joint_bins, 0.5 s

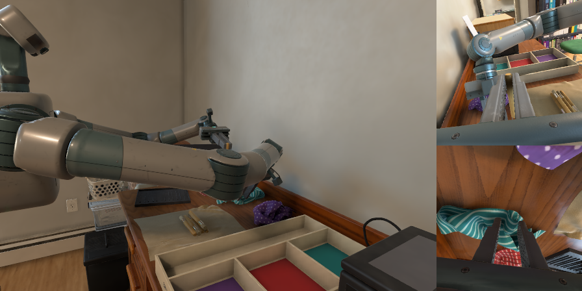R joints 78 29 -79 64 -73 71 -60, 755 -106 36, 0 57 -82, -100 0 0, 30. L joints 68 18 -48 67 123 -72 -63, 706 -58 241, -16 -96 -23, -99 17 0, 13. Torso joints 581. Base. Camera 158 -876 423, 52 84 -18, 85 -52 2

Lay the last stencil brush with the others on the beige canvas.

145 144 128 138 129 149 133 61 155 148 91 186 90 133 194 0 128 128 128 128
